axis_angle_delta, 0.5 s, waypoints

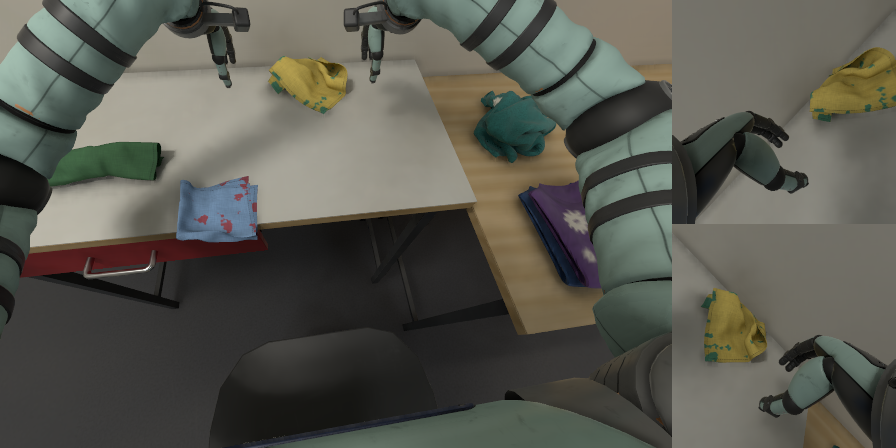R 647 -147 962, 6 0 -100, 100 -1 6, 50, tips 13 8 105, 18 70 106, 3 71 106. L 660 113 959, 4 0 -100, -100 1 -4, 49, tips 12 -9 105, 18 -71 105, 3 -70 105. Base. Head -8 50. Camera 193 -11 1244, 43 -9 -90, -13 -99 3

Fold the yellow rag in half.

right position: 0.7 2.5 -1.5; rotation: 0.11 0.39 0.91 1.1; gripper: 4.3; thumb: 0.0 0.7 0.0; index: 0.0 -0.4 0.0; middle: 0.0 -0.3 0.0
left position: 0.5 0.8 -0.2; rotation: 0.09 0.27 0.96 1.6; gripper: 4.3; thumb: 0.1 -0.6 0.0; index: 0.0 0.4 0.0; middle: 0.0 0.2 0.0
base: 0.0 0.0 0.0
